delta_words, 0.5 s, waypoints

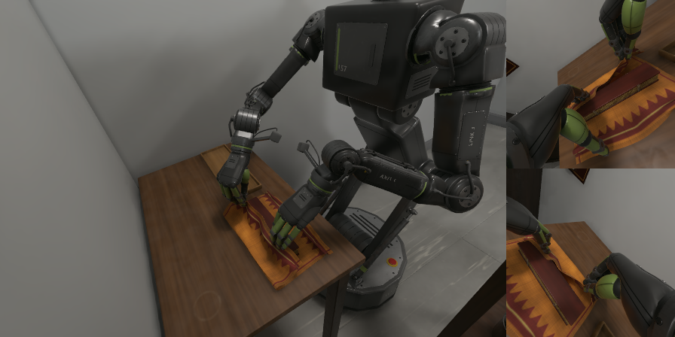R -96 468 480, 5 99 -11, -59 -6 -81, 0, tips 15 42 126, 21 52 126, 4 48 126, -13 47 121, -27 49 110. L 34 500 397, -6 99 9, 88 1 47, 96, tips 16 13 123, 21 -106 124, 4 -106 125, -12 -107 121, -28 -104 102. Base. Camera 549, -8 60 80, 99 14 0

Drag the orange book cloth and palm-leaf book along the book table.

R right 13 down 10 away 11 tipnear 2 cw 12 tipleft 1t502519493i498487495m501495497r500500500l500500500 L down 1 tipaway 0t500500500i500500500m500503501r500500500l499499499 B500500500
